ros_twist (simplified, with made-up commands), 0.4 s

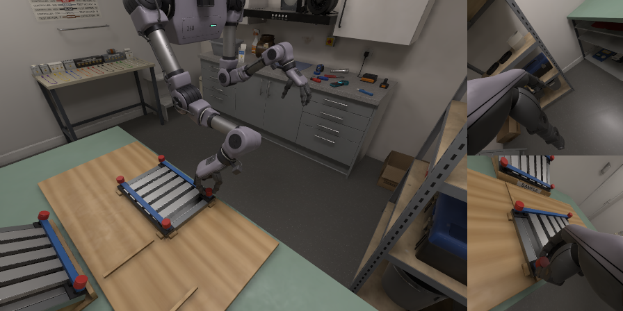R 446 -337 71, 1 0 -100, -75 -66 0, 18, tips 16 30 124, 22 63 125, 5 63 125, -12 43 56, -28 40 51. L 410 260 214, 0 0 -100, -100 0 0, 96, tips 15 12 123, 26 -105 124, 5 -106 125, -16 -106 122, -40 -102 103. Base. Camera 870 -701 634, -53 61 -60, 75 66 2

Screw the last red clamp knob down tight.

right_twist: {linear: {x: 0.000, y: 0.004, z: 0.000}, angular: {x: 0.02, y: 0.01, z: 0.14}}
right_gripper: {position: 0.017}
right_thumb: {thumb_x: -0.001, thumb_y: -0.026, thumb_z: 0.005}
right_index: {index_x: 0.002, index_y: 0.019, index_z: 0.004}
right_middle: {middle_x: 0.000, middle_y: 0.018, middle_z: 0.006}
right_ring: {ring_x: 0.000, ring_y: 0.000, ring_z: 0.000}
right_little: {little_x: 0.000, little_y: 0.000, little_z: 0.000}
left_twist: {linear: {x: 0.000, y: 0.000, z: 0.000}, angular: {x: 0.00, y: 0.00, z: 0.00}}
left_gripper: {position: 0.096}
left_thumb: {thumb_x: 0.000, thumb_y: 0.000, thumb_z: 0.000}
left_index: {index_x: 0.000, index_y: 0.000, index_z: 0.000}
left_middle: {middle_x: 0.000, middle_y: 0.000, middle_z: 0.000}
left_ring: {ring_x: 0.000, ring_y: 0.000, ring_z: 0.000}
left_little: {little_x: 0.000, little_y: 0.000, little_z: 0.000}
cmd_vel: {linear: {x: 0.000, y: 0.000}, angular: {z: 0.000}}
